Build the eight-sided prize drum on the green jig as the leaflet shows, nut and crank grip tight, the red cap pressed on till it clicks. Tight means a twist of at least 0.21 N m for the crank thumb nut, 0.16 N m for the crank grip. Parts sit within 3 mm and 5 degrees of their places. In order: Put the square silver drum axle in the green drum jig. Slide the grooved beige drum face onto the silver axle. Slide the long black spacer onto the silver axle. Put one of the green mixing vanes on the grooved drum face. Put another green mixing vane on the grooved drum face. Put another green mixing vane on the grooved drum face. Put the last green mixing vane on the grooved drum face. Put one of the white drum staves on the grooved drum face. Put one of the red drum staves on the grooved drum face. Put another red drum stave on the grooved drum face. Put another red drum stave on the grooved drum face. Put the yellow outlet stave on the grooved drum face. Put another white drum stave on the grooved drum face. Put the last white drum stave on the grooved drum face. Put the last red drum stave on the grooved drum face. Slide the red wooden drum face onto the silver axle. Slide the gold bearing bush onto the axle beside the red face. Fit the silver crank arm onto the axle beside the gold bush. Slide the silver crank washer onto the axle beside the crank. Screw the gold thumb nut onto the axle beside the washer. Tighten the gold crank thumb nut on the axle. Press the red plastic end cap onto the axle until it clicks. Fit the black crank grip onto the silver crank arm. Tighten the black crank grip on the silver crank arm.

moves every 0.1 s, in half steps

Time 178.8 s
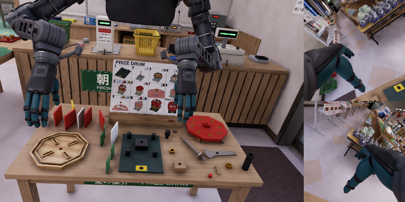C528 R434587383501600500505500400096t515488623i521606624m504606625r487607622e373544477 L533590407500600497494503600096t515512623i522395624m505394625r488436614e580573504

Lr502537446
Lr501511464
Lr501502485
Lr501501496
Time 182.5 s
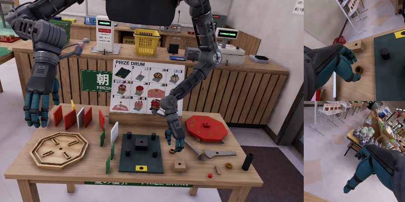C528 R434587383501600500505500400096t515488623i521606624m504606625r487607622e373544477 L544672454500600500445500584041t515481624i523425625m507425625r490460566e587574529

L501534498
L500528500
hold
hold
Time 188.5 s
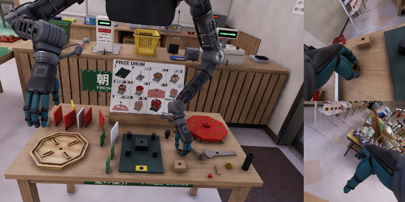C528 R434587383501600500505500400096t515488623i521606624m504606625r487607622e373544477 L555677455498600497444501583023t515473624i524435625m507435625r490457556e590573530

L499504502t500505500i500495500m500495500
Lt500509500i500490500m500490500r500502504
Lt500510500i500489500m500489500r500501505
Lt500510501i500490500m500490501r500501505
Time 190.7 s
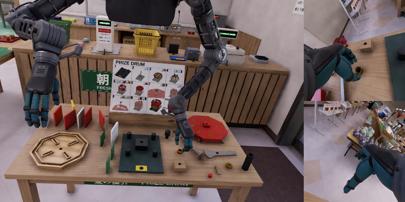C528 R434587383501600500505500400096t515488623i521606624m504606625r487607622e373544477 L554670455498600497444501583040t515481624i523426625m507425625r490460566e594570532

Lt500513501i497485502m499517487
Lt501520501i495479501m499529468
Lt500525498i493476497m500524459
Lt500519498i494486497m501512465
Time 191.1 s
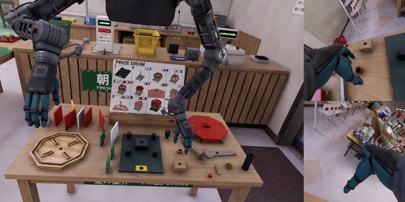C528 R434587383501600500505500400096t515488623i521606624m504606625r487607622e373544477 L554670455498600497444501583057t515500625i519403626m505454594r490460566e594570532

Lt500512497i497491497m501502485
Lt500505499m501501494
Lm500500497
hold
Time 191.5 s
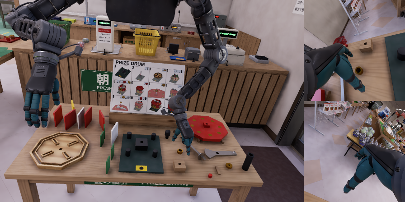C528 R434587383501600500505500400096t515488623i521606624m504606625r487607622e373544477 L554670455498600497444501583072t515512623i516395624m506457576r490460566e594570532

L500498500t500492502i499508502
L500490500t500488502i499518502
L500478500t500485501i500517501
L501454498t500489500i500512500e527482502
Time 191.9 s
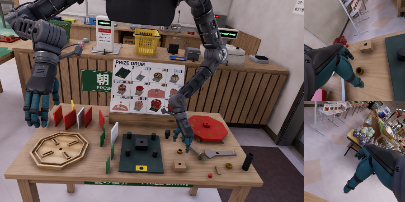C528 R434587383501600500505500400096t515488623i521606624m504606625r487607622e373544477 L554668455498600497444501583052t515501625i515411626m506456575r490460566e595570532

L501432498t500491500i500511500e538474502
L501418498t500489500i500513500
L500420500t500489500i500512500
L497438501t500491500i500511500
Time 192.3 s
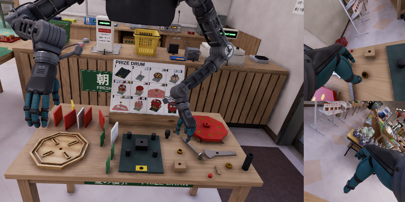C528 R434587383501600500505500400096t515488623i521606624m504606625r487607622e373544477 L554653455498600497444501583032t515487625i515425625m506456575r490460566e602565533

L500460500t500491500i500505500
L500480500t500491500i500504500
Lt500500499i500504499
Lt501496499i501509499m500500498r500500498
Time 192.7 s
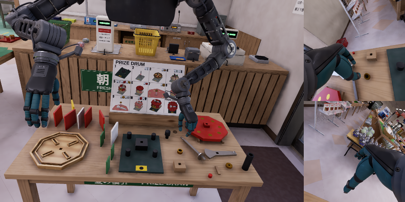C528 R434587383501600500505500400096t515488623i521606624m504606625r487607622e373544477 L554647455498600497444501583020t515478625i515431625m506456575r490460566e604563533

Li500502500m500500499r500500499
Lt500491499i500505499m500500499r500500499
Lt499498500i499496500m500500501r500500501
L499502502500502500500
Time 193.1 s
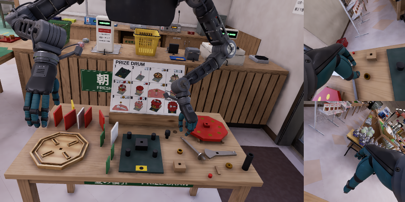C528 R434587383501600500505500400096t515488623i521606624m504606625r487607622e373544477 L554647455498600497444501583012t515473624i515436625m506456573r490460565e604563533

L500504504503504499500
L500508507505506499500
L499510509510510499500e498500503
L500512512514512496500e496504507
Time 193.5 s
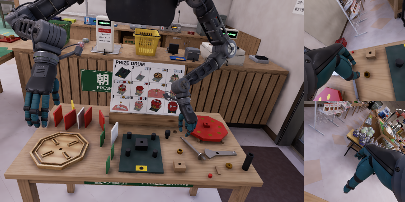C528 R434587383501600500505500400096t515488623i521606624m504606625r487607622e373544477 L554648456498600501448498585016t515475624i515432625m506456574r490460566e604563533

L498514515515514497500e493504508
L500516516518518497500e493504508
L498518520520522498500e492504509
L497522524522524499500e493506512
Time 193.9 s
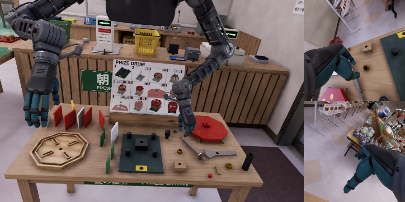C528 R434587383501600500505500400096t515488623i521606624m504606625r487607622e373544477 L554652460502599513459488590016t515475624i515432625m506456574r490460566e603564535

L496520526522526499500e492506514
L496520526522530502500e490506513
L495520527524532503500e489506515
L495520527523534504500e488506516
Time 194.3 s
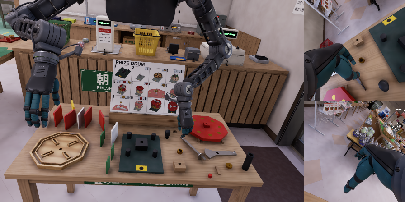C528 R434587383501600500505500400096t515488623i521606624m504606625r487607622e373544477 L553655465505596527475475594016t515475624i515432625m506456574r490460566e601565538

L495518527522538506500e489506519
L495518527518540508500e489506519
L495516527517540510500e489506519
L496516526515540514500e488504521
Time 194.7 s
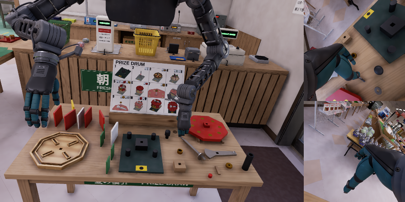C528 R434587383501600500505500400096t515488623i521606624m504606625r487607622e373544477 L553659471510592538501461592016t515475624i515432625m506456574r490460566e598566541

L496514523511542516500e487504522
L497512521507542516500e487504522
L498512520504542516500e487504522
L497510517499542518500e486504524
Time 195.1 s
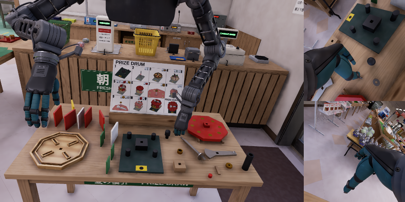C528 R434587383501600500505500400096t515488623i521606624m504606625r487607622e373544477 L552662476512590542531456584016t515475624i515432625m506456574r490460566e595567546

L501510514496540519500e486502524
L504510514493538517500e486502524
L505508508490536517500e484502523
L507508504486534515500e486502524
